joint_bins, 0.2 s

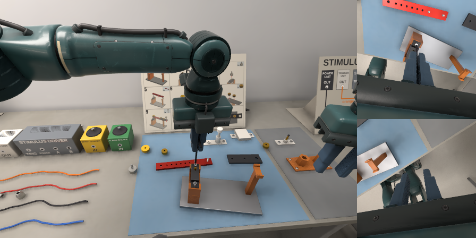R joints 115 85 -88 135 -69 107 75, 278 -318 1040, -1 0 -100, -36 -93 1, 26. L joints 109 2 -94 89 110 -87 86, 381 -80 1017, 0 0 -100, 0 -100 0, 3. Torso joints 360. Base. Head -6 37. Camera 116 -9 1301, 79 -8 -61, -10 -100 0

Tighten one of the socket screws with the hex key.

128 128 128 128 127 128 128 61 135 127 120 128 135 136 203 0 129 128 128 128 128 128
